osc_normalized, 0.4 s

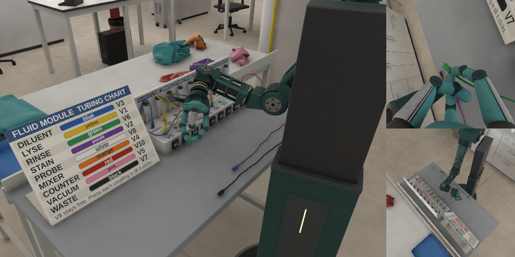R -119 393 1029, -59 -11 -80, 77 23 -60, 15, tips 0 29 107, 9 5 150, -7 4 148. Base. Camera -898 16 1625, 76 36 -54, 43 -90 0

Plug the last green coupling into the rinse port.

[0.031, 0.168, 0.192, 0.383, -0.237, 0.026, 0.99, 0.000, 0.000, 0.000, 0.000, 0.000, 0.000, 0.000, 0.000, 0.000, 0.000, 0.000, 0.000]
